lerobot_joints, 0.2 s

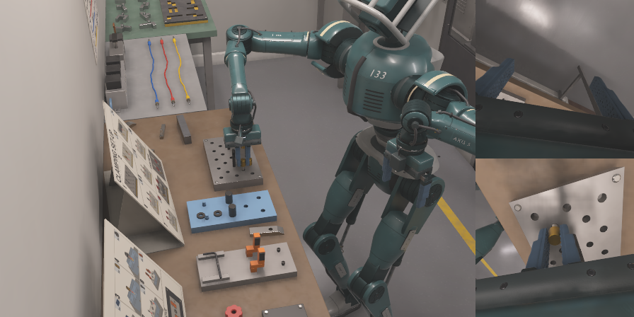R joints 95 39 -106 105 -90 76 -3, 441 -154 63, 0 0 -100, 93 -36 0, 17. L joints 110 92 -83 134 109 -109 46, 269 351 226, 0 0 -100, 0 100 0, 110. Torso joints 430. Base. Camera 1127 1121 1108, -38 -72 -58, -87 48 -3
{"right_j1.pos": 95.2, "right_j2.pos": 39.4, "right_j3.pos": -106.5, "right_j4.pos": 105.3, "right_j5.pos": -89.6, "right_j6.pos": 76.2, "right_j7.pos": -3.4, "right_grip.pos": 15, "left_j1.pos": 109.6, "left_j2.pos": 91.9, "left_j3.pos": -83.3, "left_j4.pos": 134.4, "left_j5.pos": 108.6, "left_j6.pos": -108.9, "left_j7.pos": 45.6, "left_grip.pos": 100, "t1.pos": 430.1, "forward.pos": 0.0, "left.pos": 0.0, "turn_left.pos": 0.0}

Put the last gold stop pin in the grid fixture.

{"right_j1.pos": 95.1, "right_j2.pos": 39.7, "right_j3.pos": -106.5, "right_j4.pos": 105.5, "right_j5.pos": -89.7, "right_j6.pos": 76.1, "right_j7.pos": -3.5, "right_grip.pos": 7, "left_j1.pos": 109.6, "left_j2.pos": 91.9, "left_j3.pos": -83.3, "left_j4.pos": 134.4, "left_j5.pos": 108.7, "left_j6.pos": -108.9, "left_j7.pos": 45.6, "left_grip.pos": 100, "t1.pos": 430.1, "forward.pos": 0.0, "left.pos": 0.0, "turn_left.pos": 0.0}
